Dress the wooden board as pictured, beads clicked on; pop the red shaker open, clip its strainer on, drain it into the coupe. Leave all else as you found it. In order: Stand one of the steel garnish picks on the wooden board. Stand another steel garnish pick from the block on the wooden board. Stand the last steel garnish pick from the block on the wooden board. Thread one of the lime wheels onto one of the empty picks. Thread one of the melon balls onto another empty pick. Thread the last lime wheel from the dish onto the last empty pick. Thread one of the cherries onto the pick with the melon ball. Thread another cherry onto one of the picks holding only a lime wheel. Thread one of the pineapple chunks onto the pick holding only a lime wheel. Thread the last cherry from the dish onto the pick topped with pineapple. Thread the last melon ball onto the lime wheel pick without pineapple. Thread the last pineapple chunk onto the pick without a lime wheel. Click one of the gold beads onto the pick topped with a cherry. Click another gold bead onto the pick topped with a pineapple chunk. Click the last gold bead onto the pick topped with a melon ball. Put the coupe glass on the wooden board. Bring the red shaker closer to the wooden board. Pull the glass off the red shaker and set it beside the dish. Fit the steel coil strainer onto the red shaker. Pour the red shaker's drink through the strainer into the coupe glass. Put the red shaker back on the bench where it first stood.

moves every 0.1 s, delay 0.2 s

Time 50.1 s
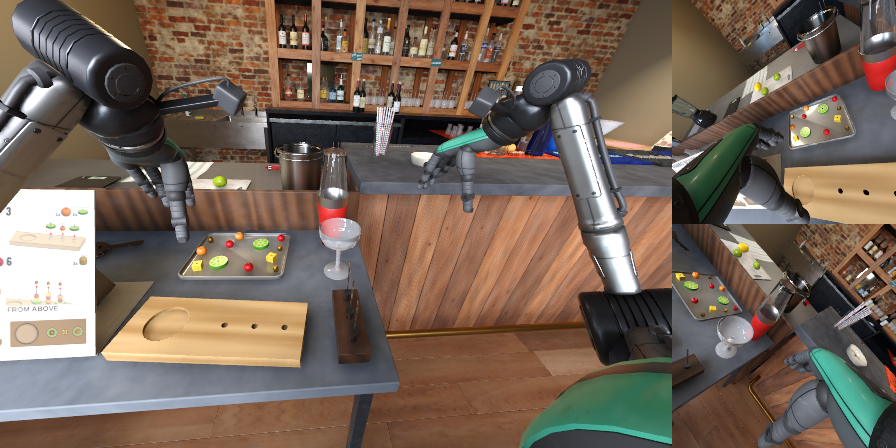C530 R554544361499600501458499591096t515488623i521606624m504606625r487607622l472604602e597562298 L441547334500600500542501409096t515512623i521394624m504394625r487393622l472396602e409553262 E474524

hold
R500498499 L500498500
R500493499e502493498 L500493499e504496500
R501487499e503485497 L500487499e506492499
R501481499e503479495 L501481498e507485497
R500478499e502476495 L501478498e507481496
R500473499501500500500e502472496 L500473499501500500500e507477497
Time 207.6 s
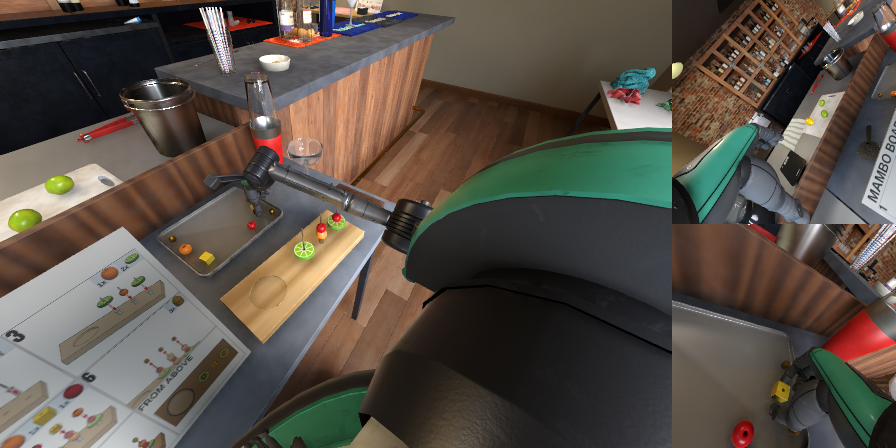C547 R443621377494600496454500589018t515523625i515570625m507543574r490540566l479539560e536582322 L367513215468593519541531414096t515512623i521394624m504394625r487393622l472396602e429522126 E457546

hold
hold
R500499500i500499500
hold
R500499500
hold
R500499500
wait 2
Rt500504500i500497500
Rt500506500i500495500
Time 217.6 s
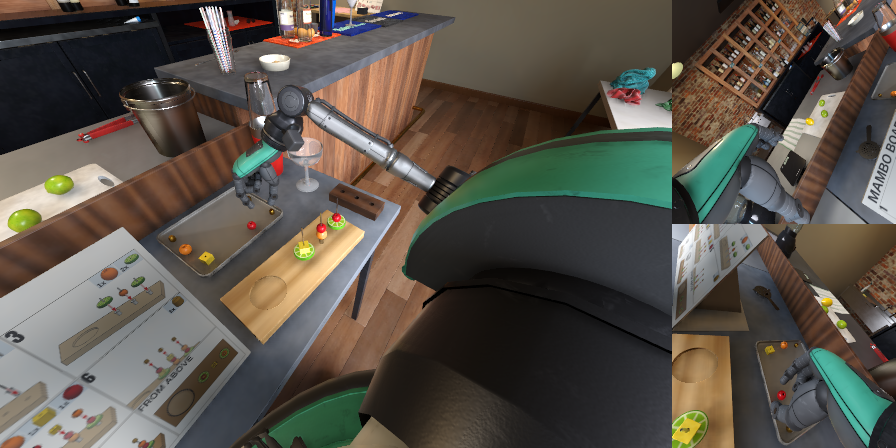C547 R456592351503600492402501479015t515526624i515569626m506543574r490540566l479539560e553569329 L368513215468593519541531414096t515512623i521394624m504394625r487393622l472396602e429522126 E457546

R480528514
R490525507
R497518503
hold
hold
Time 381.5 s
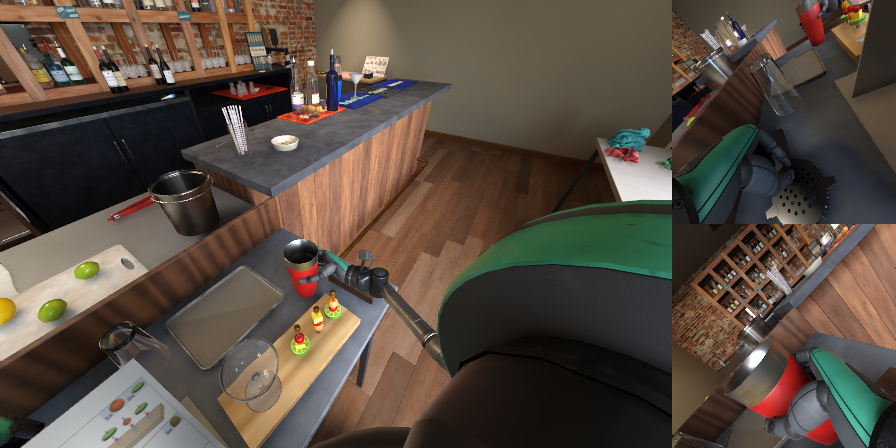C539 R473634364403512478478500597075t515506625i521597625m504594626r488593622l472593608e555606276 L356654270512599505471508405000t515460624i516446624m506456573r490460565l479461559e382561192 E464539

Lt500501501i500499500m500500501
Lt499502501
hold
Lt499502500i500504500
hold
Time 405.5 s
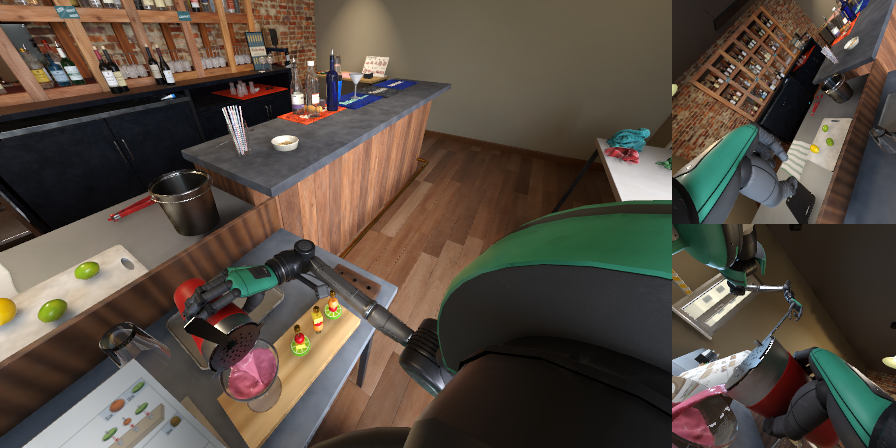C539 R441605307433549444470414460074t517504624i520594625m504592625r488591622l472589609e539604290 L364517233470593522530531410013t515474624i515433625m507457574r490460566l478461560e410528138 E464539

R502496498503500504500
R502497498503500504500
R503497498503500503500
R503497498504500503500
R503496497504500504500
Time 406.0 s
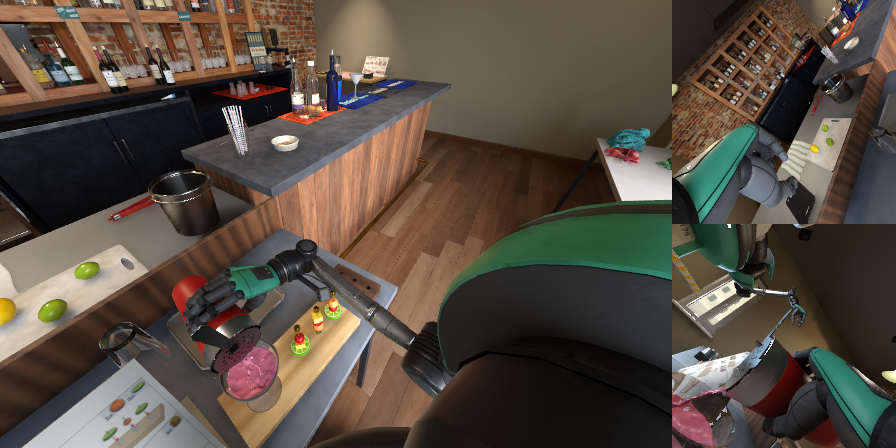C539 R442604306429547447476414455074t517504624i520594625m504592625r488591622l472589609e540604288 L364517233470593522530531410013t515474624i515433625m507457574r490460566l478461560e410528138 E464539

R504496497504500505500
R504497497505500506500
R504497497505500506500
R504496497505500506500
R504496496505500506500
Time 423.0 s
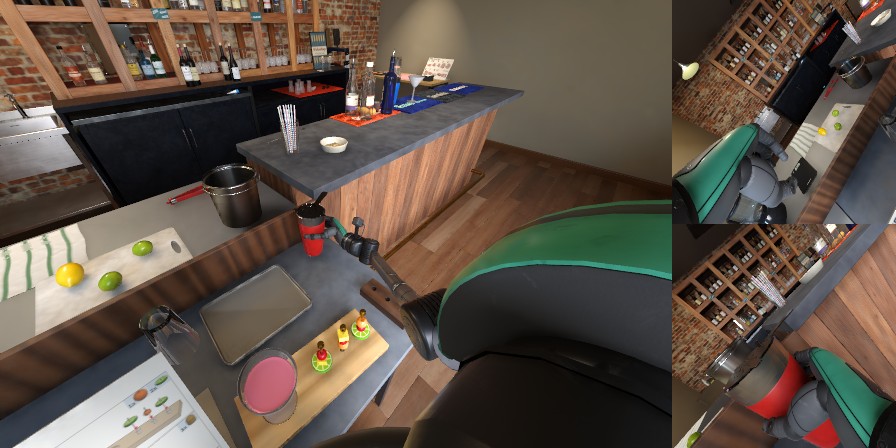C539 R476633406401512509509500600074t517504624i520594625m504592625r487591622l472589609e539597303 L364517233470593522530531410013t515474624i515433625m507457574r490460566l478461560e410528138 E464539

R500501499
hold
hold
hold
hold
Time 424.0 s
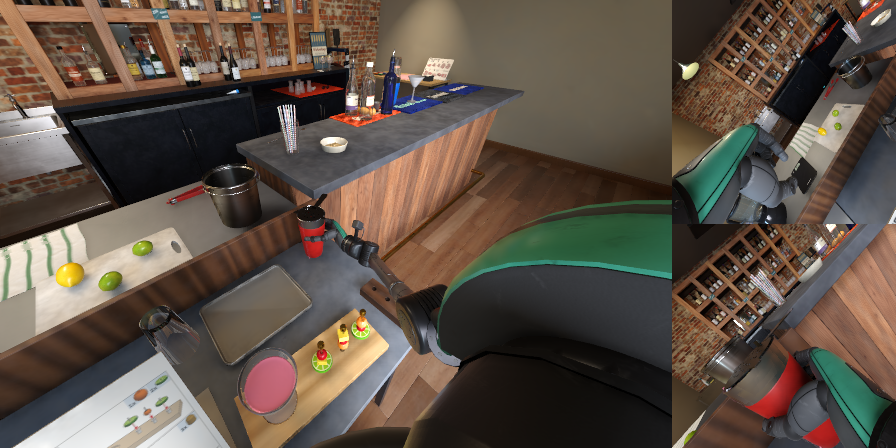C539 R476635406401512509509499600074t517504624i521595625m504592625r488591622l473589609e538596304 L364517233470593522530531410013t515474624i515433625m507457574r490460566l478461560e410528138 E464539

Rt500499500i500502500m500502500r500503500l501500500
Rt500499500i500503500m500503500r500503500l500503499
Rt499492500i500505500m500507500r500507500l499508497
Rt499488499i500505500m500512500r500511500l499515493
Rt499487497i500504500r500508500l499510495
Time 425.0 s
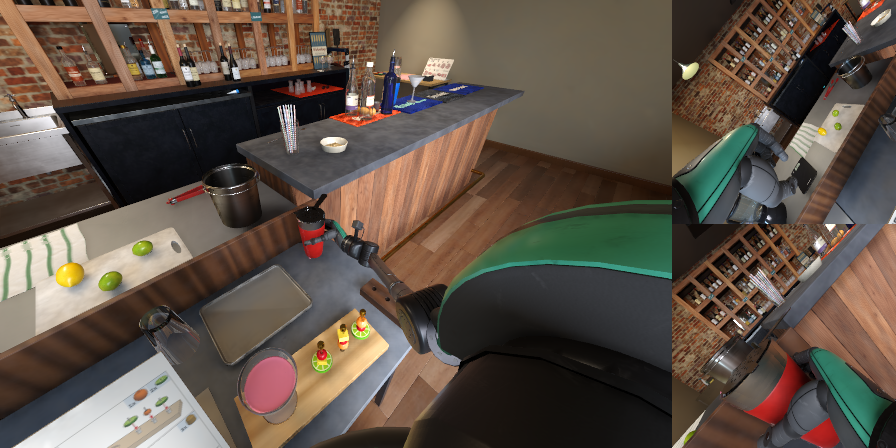C539 R476635406401512509509500600096t515486622i521605624m504606625r487606622l473600604e538596304 L364517233470593522530531410013t515473624i515433625m507457574r490460566l478461560e410528138 E464539

hold
hold
hold
hold
R503499500
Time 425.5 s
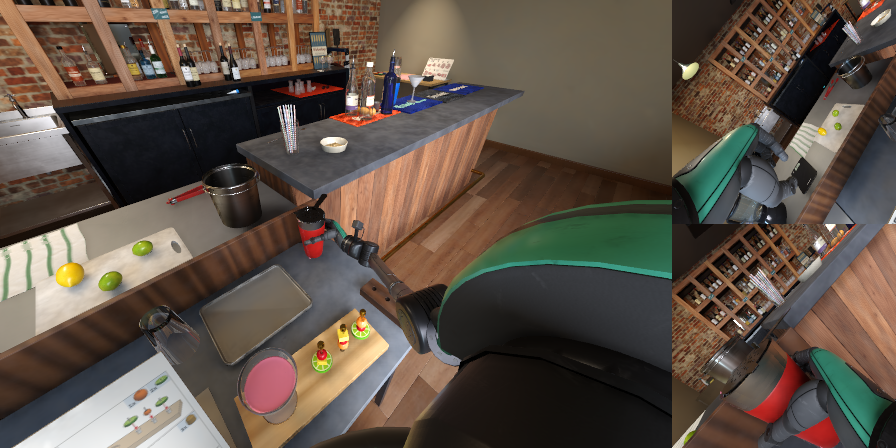C539 R476635406401512509509500600096t515487623i521606624m504606625r487606622l473601604e538596304 L364517233470593522530531410013t515474624i515433625m507457574r490460566l478461560e410528138 E464539

R511498499
R521498498
R528497498
R532496498
R533495497500499500500
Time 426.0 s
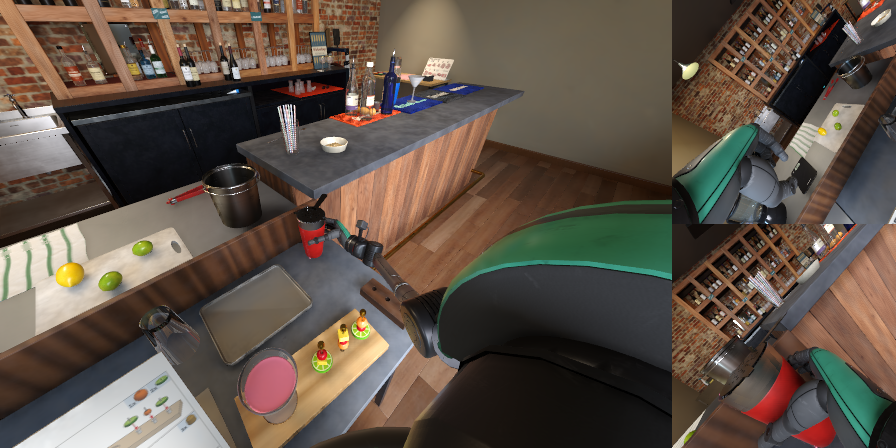C539 R481634406401512509509500600096t515487623i521606624m504606625r487606622l473601604e542597302 L364517233471593522530531410013t515474624i515433625m507457574r490460566l478461560e410528138 E464539

R533492497
R535488498
R536485498
R536483497e529497492
R533483498e527496493
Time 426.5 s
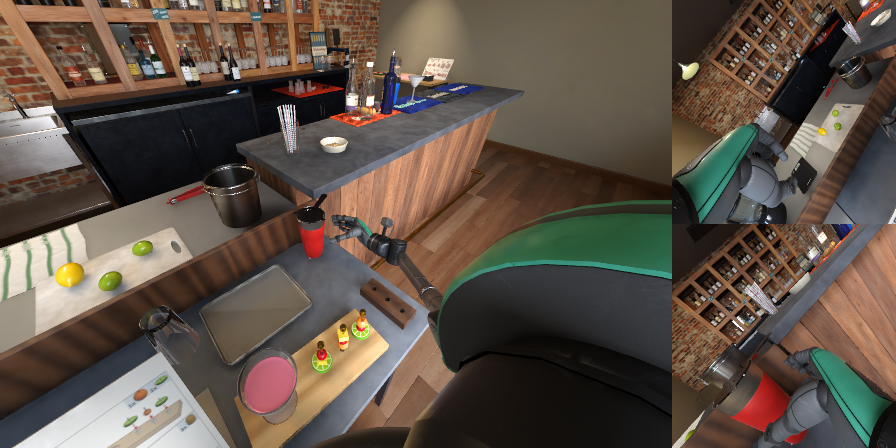C539 R498631404401513508508500600096t515487623i521606624m504606625r487606622l473601604e553598298 L364517233470593522530531410013t515474624i515433625m507457574r490460566l478461560e410528138 E464539

R524486498e519496495
R515491499
R506496500
hold
hold
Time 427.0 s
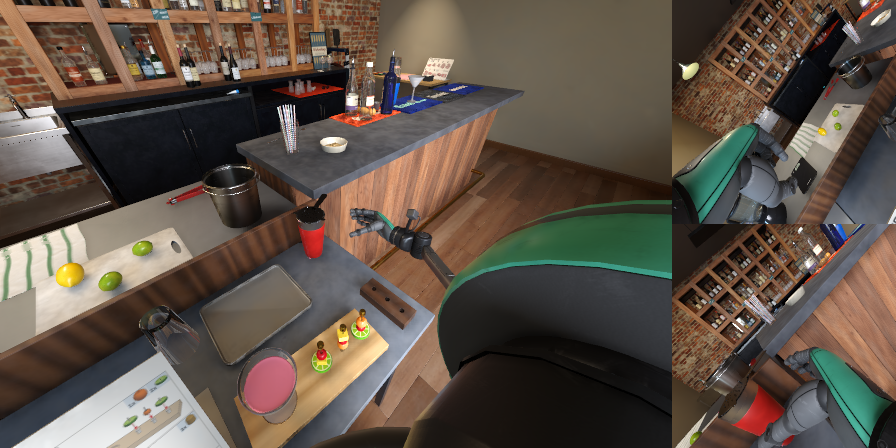C539 R513624403401513508508500600096t515487623i521606624m504606625r487606622l473601604e565597295 L364516233470593522530531410013t515474624i515433625m507457574r490460566l478461560e410528138 E464539

hold
hold
hold
hold
R500500500
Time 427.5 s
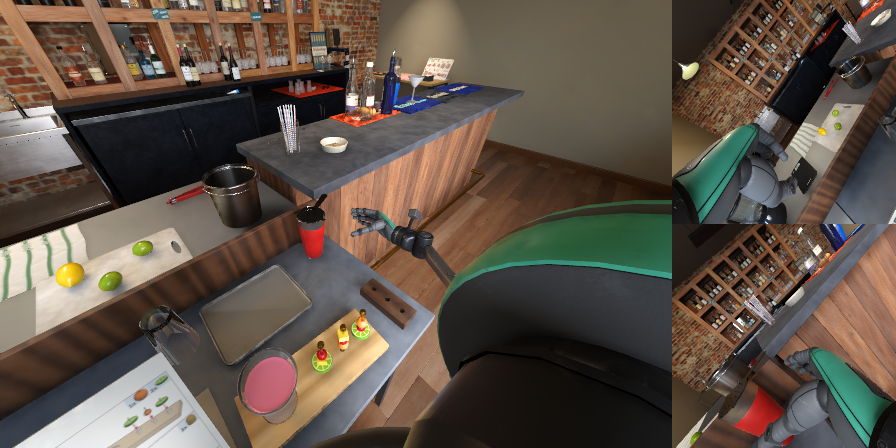C539 R513624403401512508508500600096t515487623i521606624m504606625r487606622l473601604e565597295 L364517233470593522530531410013t515474624i515433625m507457574r490460566l478461560e410528138 E464539

hold
hold
Lt500503500i500497500
Lt500509500i500491500
Lt500514500i500486500
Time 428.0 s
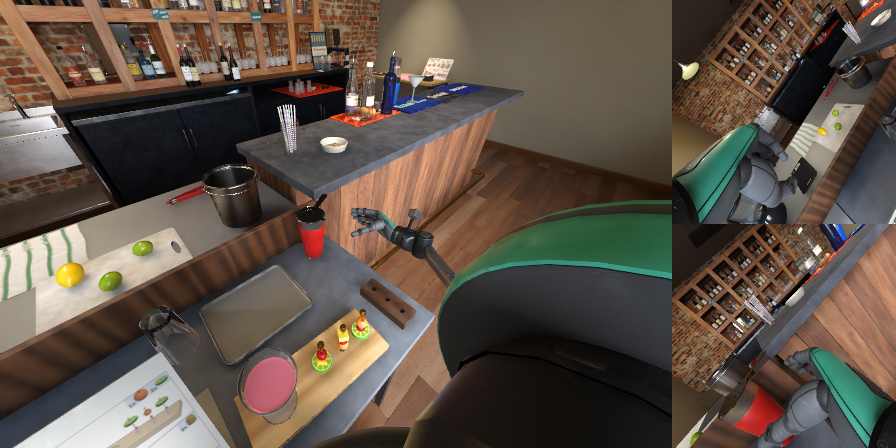C539 R513624403401512508508500600096t515487623i521606624m504606625r487606622l473601604e565597295 L364517233470593522530531410013t515474624i515433625m507457574r490460566l478461560e410528138 E464539

Lt500517500i500483500
Lt500518500i500483500
Lt500518500i500483500
Lt501514500i500486500
Lt500514499i500488499
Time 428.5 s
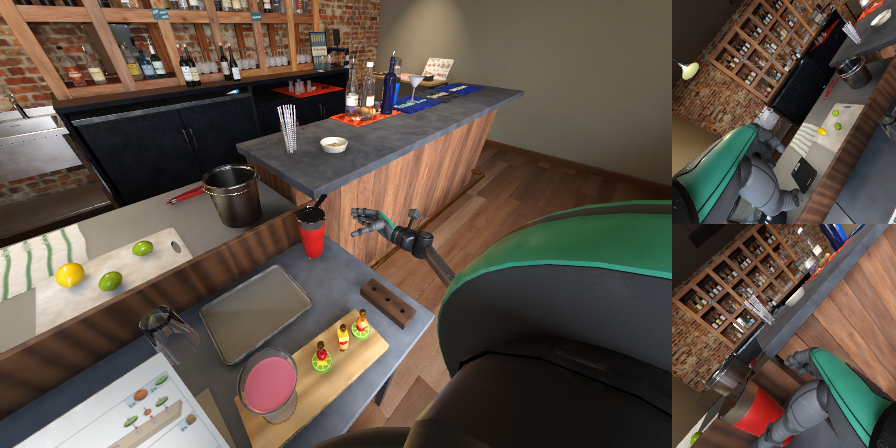C539 R513624403401512508508500600096t515487623i521606624m504606625r487606622l473601604e565597295 L364517233470593522530531410042t515493624i515413625m507457574r490460566l478461560e410528138 E464539

Li500492498
hold
hold
hold
hold
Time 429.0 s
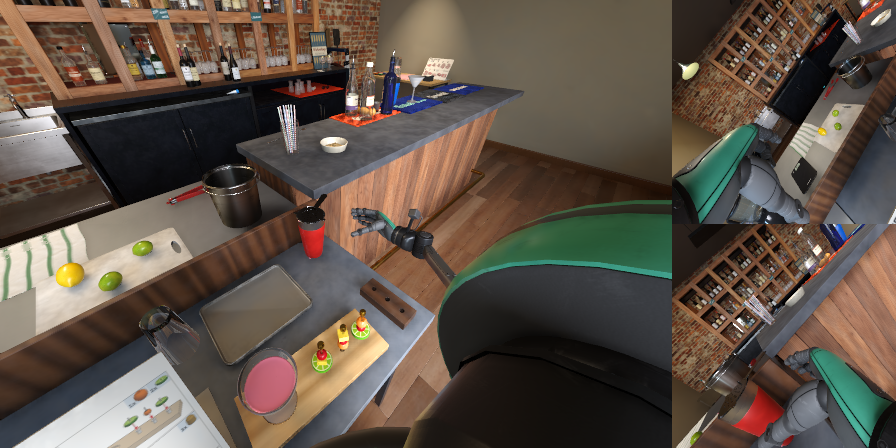C539 R513624403401512508508500600096t515487623i521606624m504606625r487606622l473601604e565597295 L364517233470593522530531410071t515512623i515395624m507457574r490460566l478461560e410528138 E464539

hold
hold
hold
hold
hold
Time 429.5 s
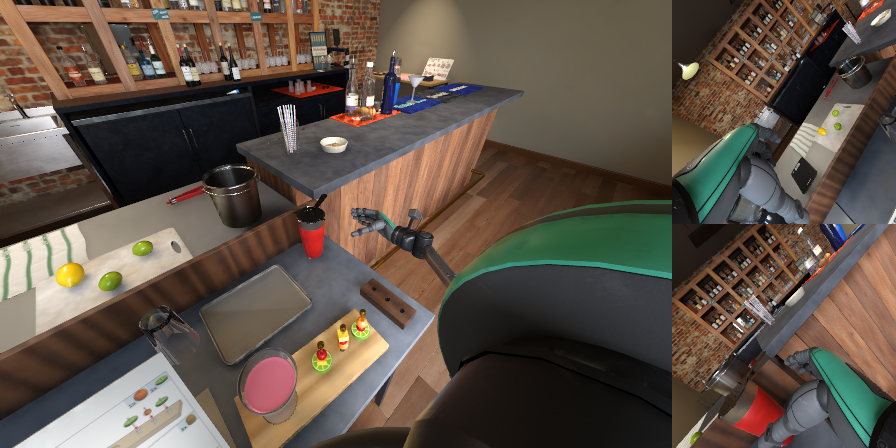C539 R513624403401512508508500600096t515487623i521606624m504606625r487606622l473601604e565597295 L364517233470593522530531410071t515512623i515394623m507457574r490460566l478461560e410528138 E464539

hold
hold
hold
hold
hold
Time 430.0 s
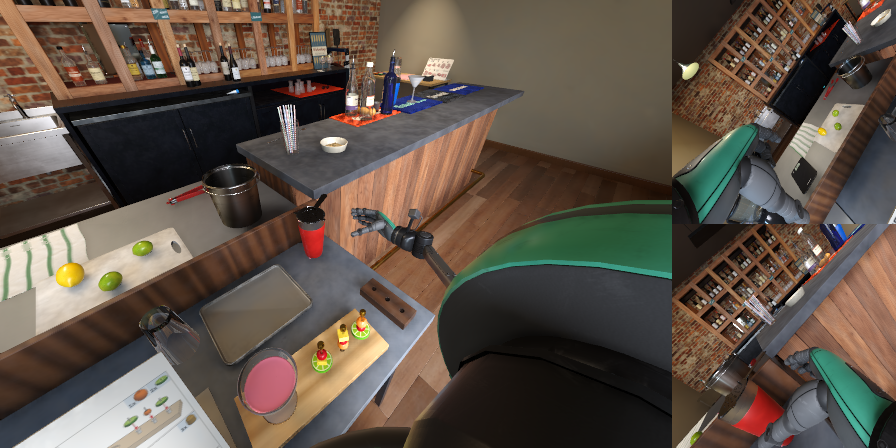C539 R513624403401512508508500600096t515487623i521606624m504606625r487606622l473601604e565597295 L364517233470593522530531410071t515512623i515394623m507457574r490460566l478461560e410528138 E464539

hold
hold
hold
hold
hold
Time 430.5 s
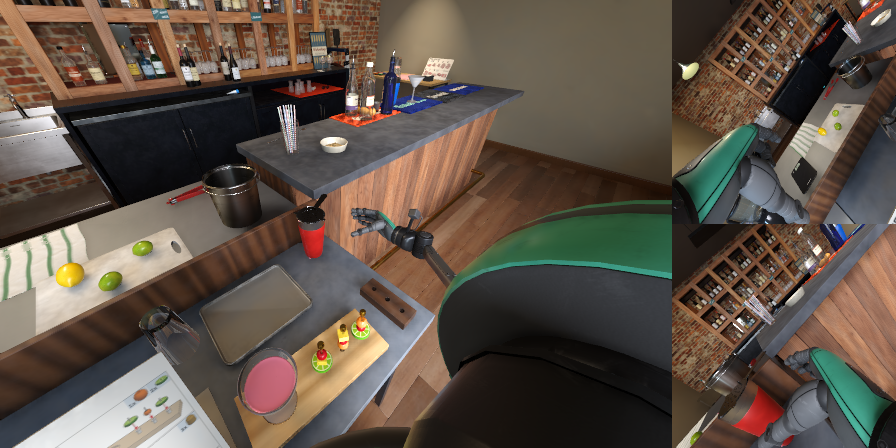C539 R513624403401512508508500600096t515487623i521606624m504606625r487606622l473601604e565597295 L364517233470593522530531410071t515512623i515394623m507457574r490460566l478461560e410528138 E464539

hold
hold
hold
hold
hold
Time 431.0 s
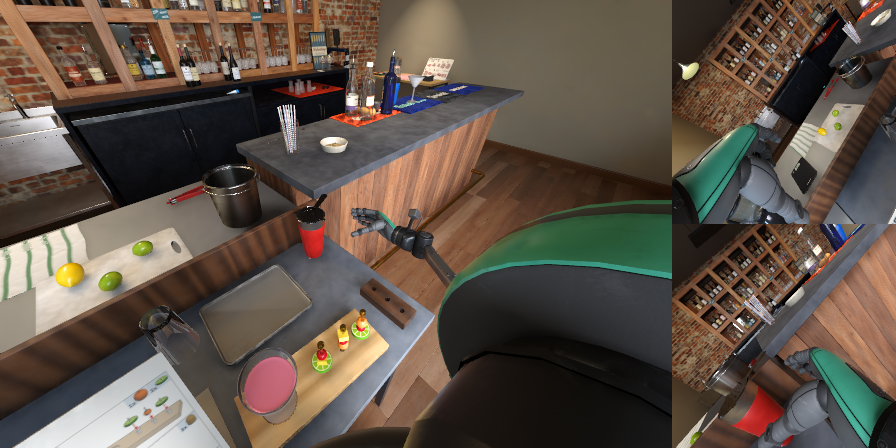C539 R513624403401512508508500600096t515487623i521606624m504606625r487606622l473601604e565597295 L364517233470593522530531410071t515512623i515394623m507457574r490460566l478461560e410528138 E464539

hold
hold
hold
hold
hold
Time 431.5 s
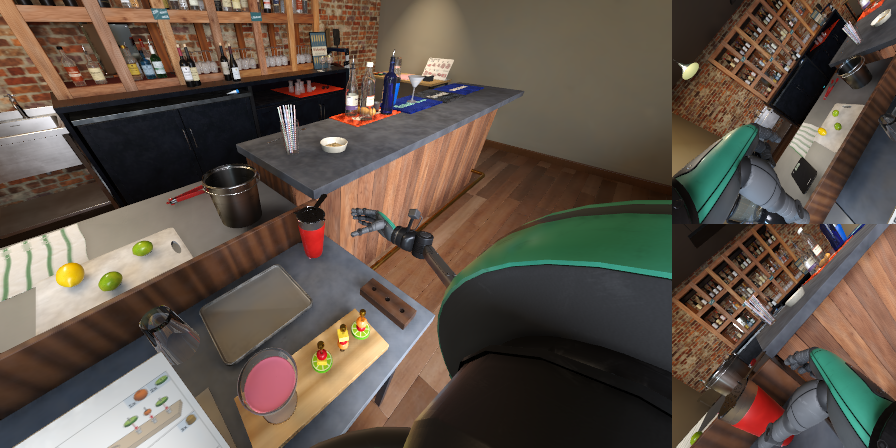C539 R513624403401512508508500600096t515487623i521606624m504606625r487606622l473601604e565597295 L364517233470593522530531410071t515512623i515394623m507457574r490460566l478461560e410528138 E464539

hold
hold
hold
hold
hold
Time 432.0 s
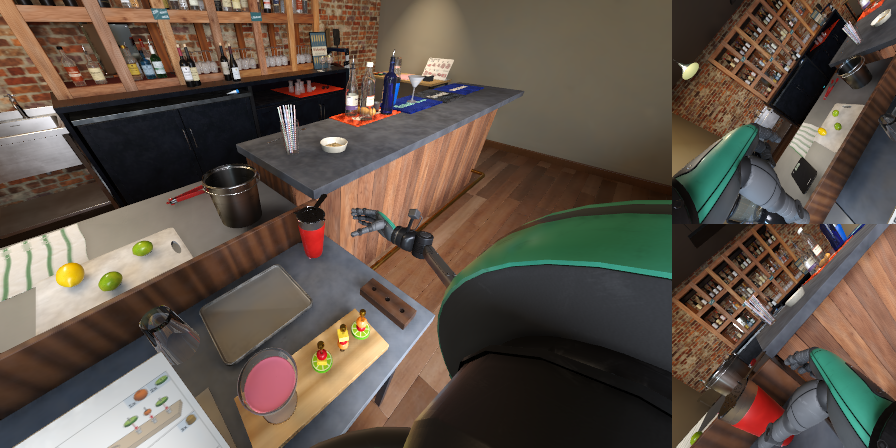C539 R513624403401512508508500600096t515487623i521606624m504606625r487606622l473601604e565597295 L364517233470593522530531410071t515512623i515394623m507457574r490460566l478461560e410528138 E464539

hold
hold
hold
hold
hold
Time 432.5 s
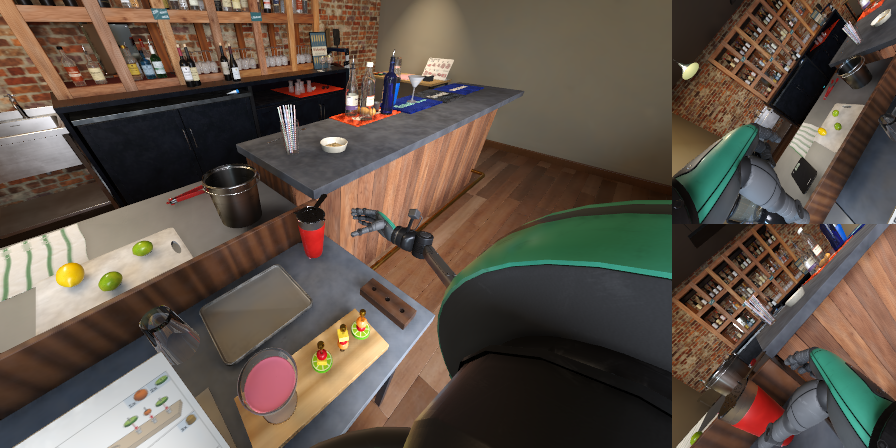C539 R513624403401512508508500600096t515487623i521606624m504606625r487606622l473601604e565597295 L364517233470593522530531410071t515512623i515394623m507457574r490460566l478461560e410528138 E464539

hold
hold
hold
hold
hold
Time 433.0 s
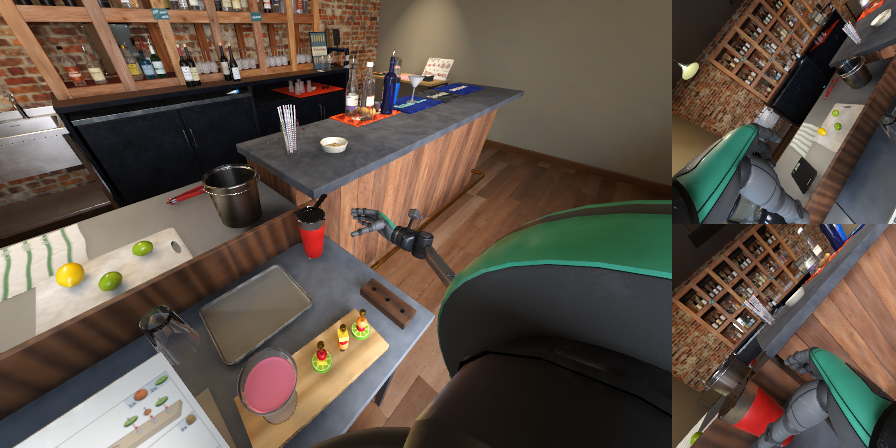C539 R513624403401512508508500600096t515487623i521606624m504606625r487606622l473601604e565597295 L364517233470593522530531410071t515512623i515394623m507457574r490460566l478461560e410528138 E464539

hold
L500500501
hold
hold
hold
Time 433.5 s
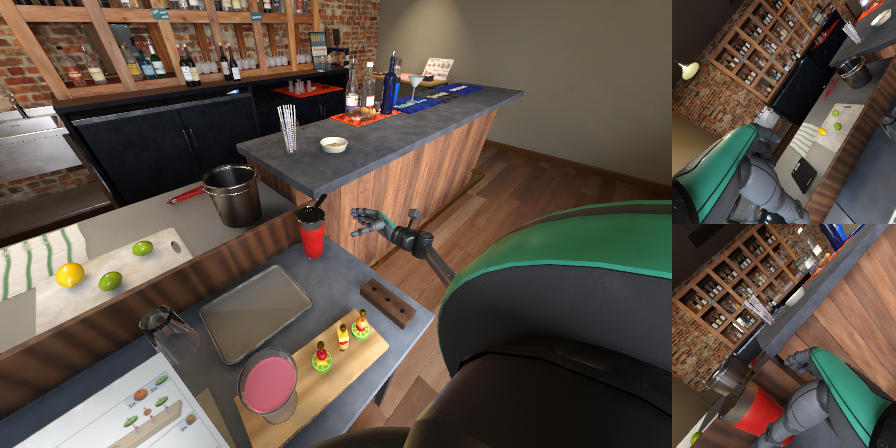C539 R513624403401512508508500600096t515487623i521606624m504606625r487606622l473601604e565597295 L364517233470593522530531410071t515512623i515394623m507457574r490460566l478461560e410528138 E464539

hold
hold
hold
hold
hold
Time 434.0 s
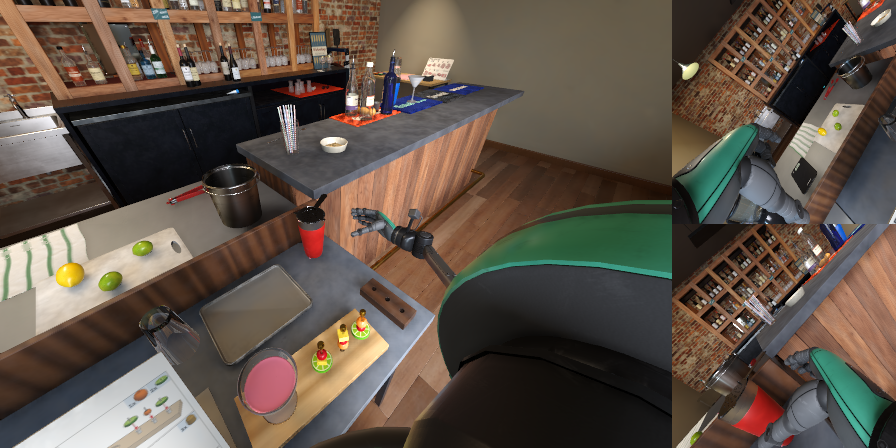C539 R513624403401512508508500600096t515487623i521606624m504606625r487606622l473601604e565597295 L364517234470593522530531410071t515512623i515394623m507457574r490460566l478461560e410528138 E464539

hold
hold
hold
hold
hold
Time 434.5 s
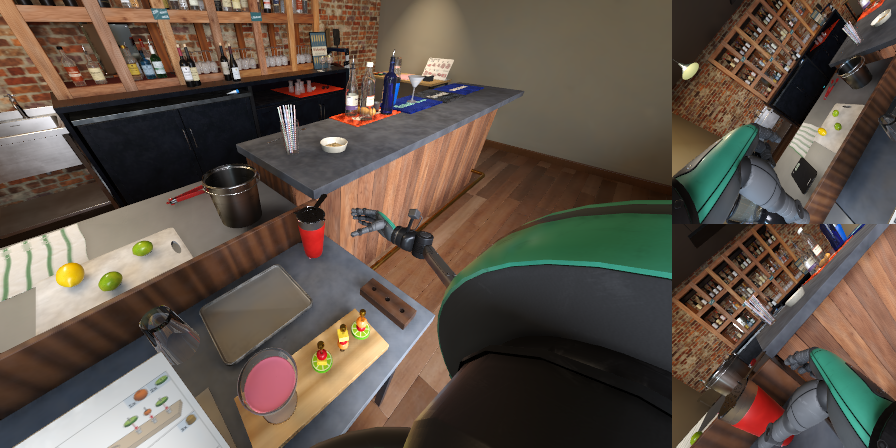C539 R513624403401512508508500600096t515487623i521606624m504606625r487606622l473601604e565597295 L364517233470593522530531410071t515512623i515394623m507457574r490460566l478461560e410528138 E464539

hold
hold
hold
hold
hold
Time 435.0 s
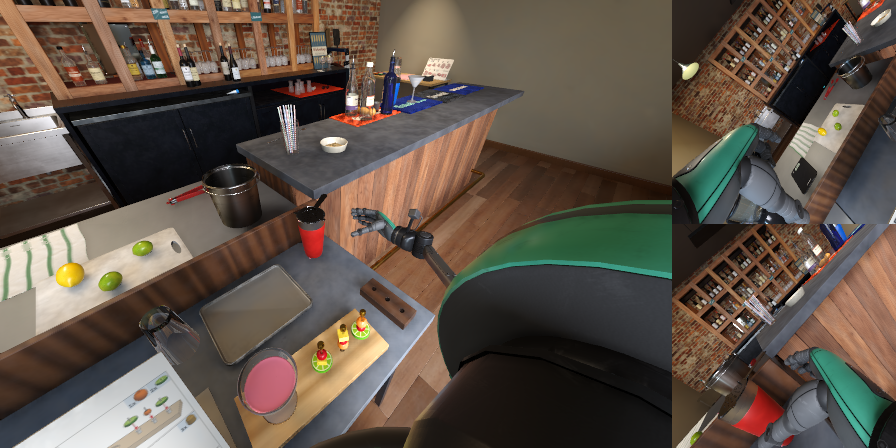C539 R513624403401512508508500600096t515487623i521606624m504606625r487606622l473601604e565597295 L364517233470593522530531410071t515512623i515394623m507457574r490460566l478461560e410528138 E464539

hold
hold
hold
hold
hold
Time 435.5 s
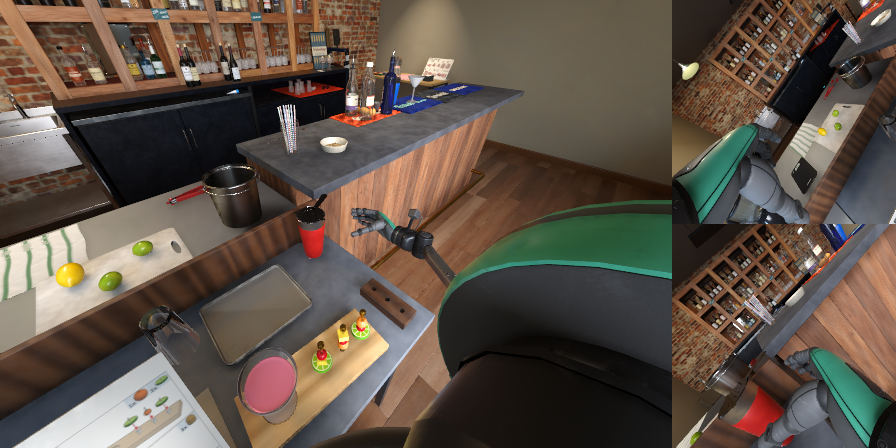C539 R513624403401512508508500600096t515487623i521606624m504606625r487606622l473601604e565597295 L364517233470593522530531410071t515512623i515394623m507457574r490460566l478461560e410528138 E464539

hold
hold
hold
hold
hold
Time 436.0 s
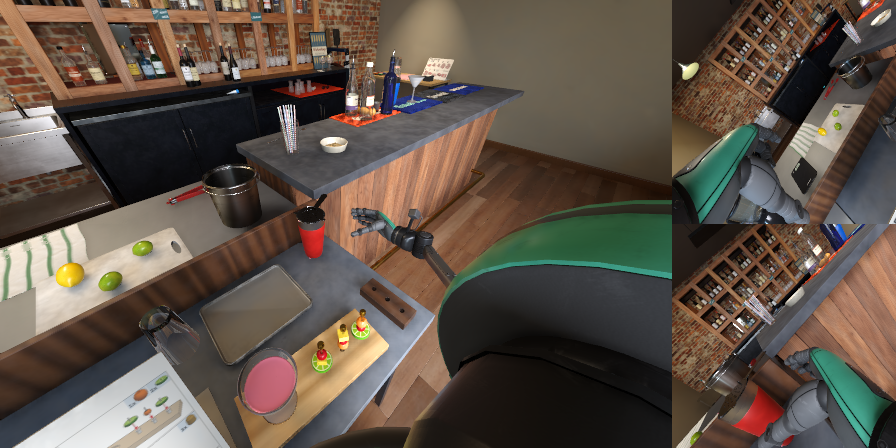C539 R513624403401512508508500600096t515487623i521606624m504606625r487606622l473601604e565597295 L364517233470593522530531410071t515512623i515394623m507457574r490460566l478461560e410528138 E464539

hold
hold
hold
hold
hold
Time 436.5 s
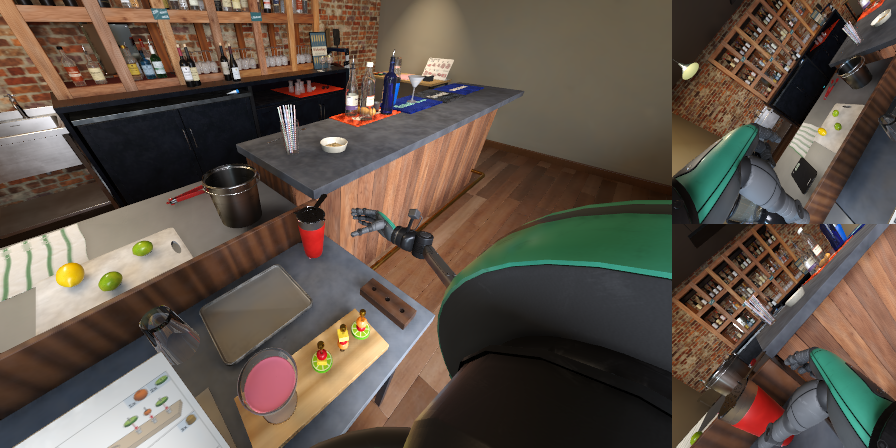C539 R513624403401512508508500600096t515487623i521606624m504606625r487606622l473601604e565597295 L364517233470593522530531410071t515512623i515394623m507457574r490460566l478461560e410528138 E464539

hold
hold
hold
hold
hold
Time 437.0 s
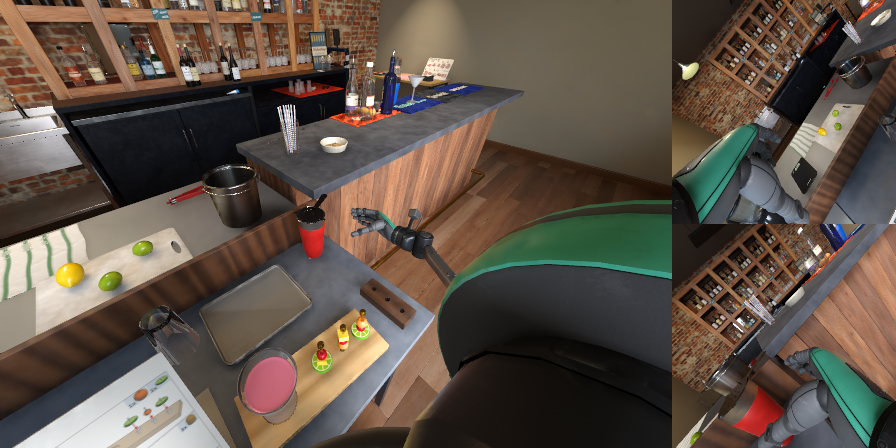C539 R513624403401512508508500600096t515487623i521606624m504606625r487606622l473601604e565597295 L364517233470593522530531410071t515512623i515394623m507457574r490460566l478461560e410528138 E464539

hold
hold
hold
hold
hold
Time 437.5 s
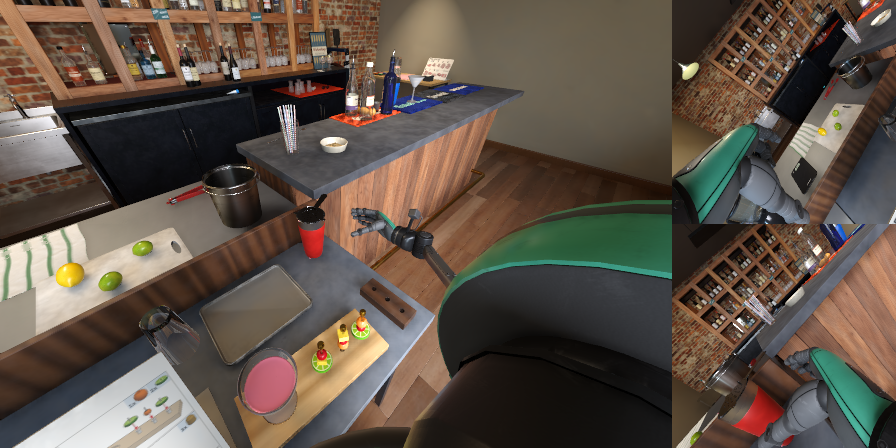C539 R513624403401512508508500600096t515487623i521606624m504606625r487606622l473601604e565597295 L364517233470593522530531410071t515512623i515394623m507457574r490460566l478461560e410528138 E464539

hold
hold
hold
hold
hold
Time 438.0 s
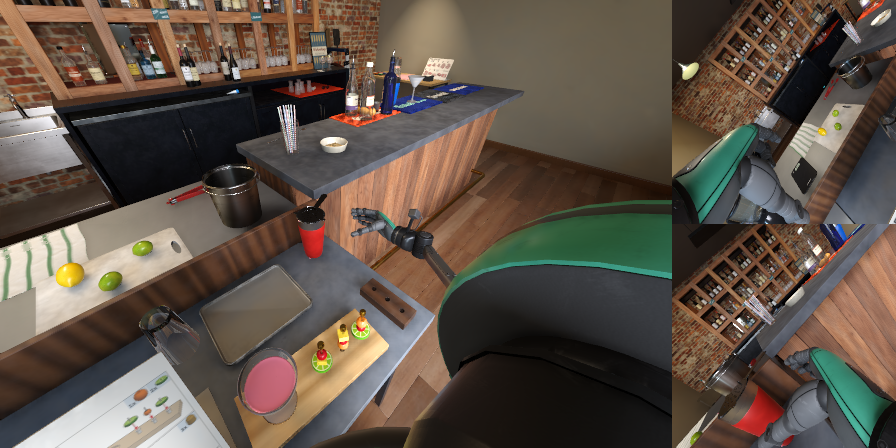C539 R513624403401512508508500600096t515487623i521606624m504606625r487606622l473601604e565597295 L364517233470593522530531410071t515512623i515394623m507457574r490460566l478461560e410528138 E464539

hold
hold
hold
hold
hold
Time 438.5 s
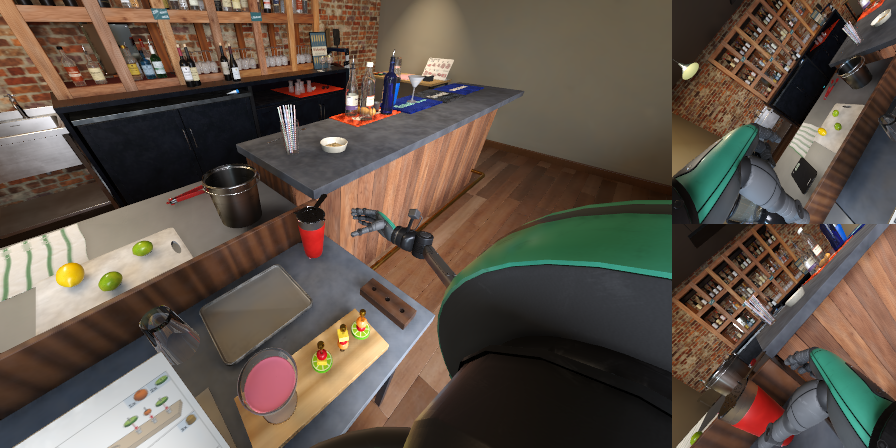C539 R513624403401512508508500600096t515487623i521606624m504606625r487606622l473601604e565597295 L364517233470593522530531410071t515512623i515394623m507457574r490460566l478461560e410528138 E464539

hold
hold
hold
hold
hold
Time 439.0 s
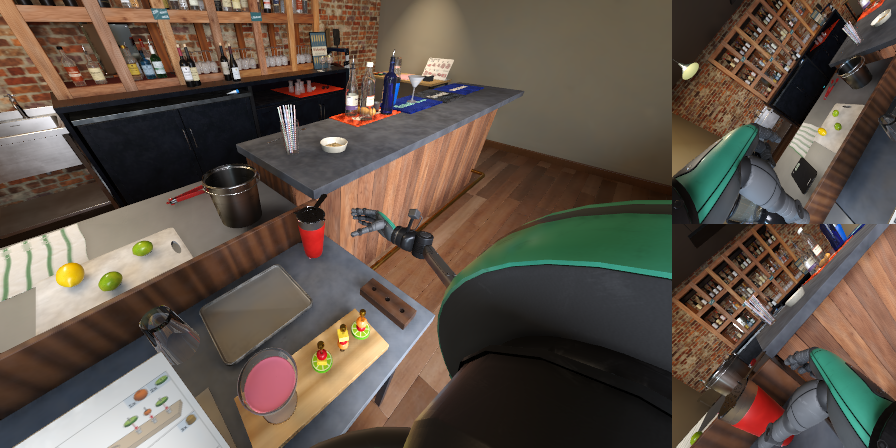C539 R513624403401512508508500600096t515487623i521606624m504606625r487606622l473601604e565597295 L364517233470593522530531410071t515512623i515394623m507457574r490460566l478461560e410528138 E464539

hold
hold
hold
hold
hold
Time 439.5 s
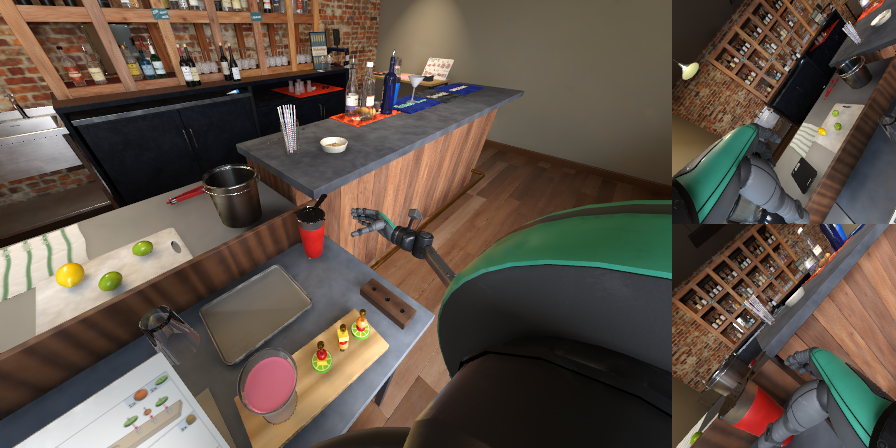C539 R513624403401512508508500600096t515487623i521606624m504606625r487606622l473601604e565597295 L364517233470593522530531410071t515512623i515394623m507457574r490460566l478461560e410528138 E464539

done
